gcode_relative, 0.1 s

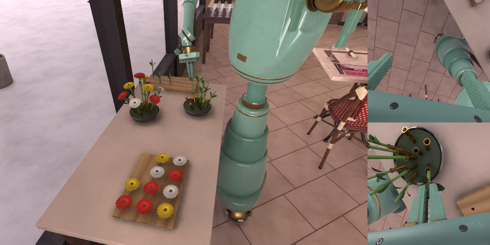R 226 -284 969, 8 41 -91, 48 -81 -32, 5. L 312 386 1394, 0 0 -100, 0 -100 0, 110. Base. Camera 817 685 1551, -38 -68 -63, -87 49 0

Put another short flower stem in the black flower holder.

T1 G91 G1 X0.8 Y3.1 Z-7.7 A0.0 B0.0 C0.0 S0.0
